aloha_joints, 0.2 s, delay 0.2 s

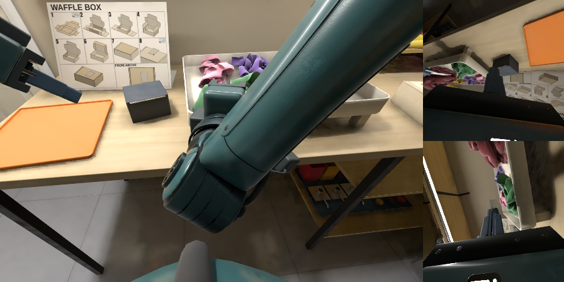R joints 145 -4 -120 134 -116 102 57, 411 -66 176, 95 -28 -9, -9 0 -100, 0. L joints 123 70 -88 127 -78 76 29, 408 206 194, 52 -33 -79, 53 85 0, 0. Torso joints 257. Base. Head -4 42. Camera 113 -6 342, 74 -5 -67, -7 -100 0
[2.153, 1.223, -1.536, 2.210, -1.361, 1.323, 0.503, 0.00, 2.536, -0.063, -2.102, 2.338, -2.028, 1.775, 0.990, 0.00, 0.257, 0.000, 0.000, 0.000, -0.071, 0.732]

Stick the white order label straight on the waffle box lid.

[2.152, 1.222, -1.537, 2.208, -1.362, 1.322, 0.502, 0.00, 2.535, -0.063, -2.104, 2.336, -2.029, 1.774, 0.989, 0.00, 0.257, 0.001, -0.047, 0.000, -0.071, 0.732]
